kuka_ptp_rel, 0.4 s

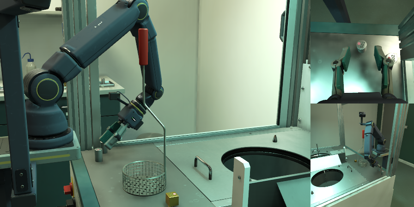R joints -14 49 18 110 6 67 22, 294 173 62, -73 -6 -68, -9 100 0, 50. Camera 107 -867 425, 31 92 -22, 95 -32 0

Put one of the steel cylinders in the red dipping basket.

PTP_REL {A1 -0.54, A2 2.93, A3 -0.06, A4 2.97, A5 0.22, A6 -5.24, A7 -0.63}
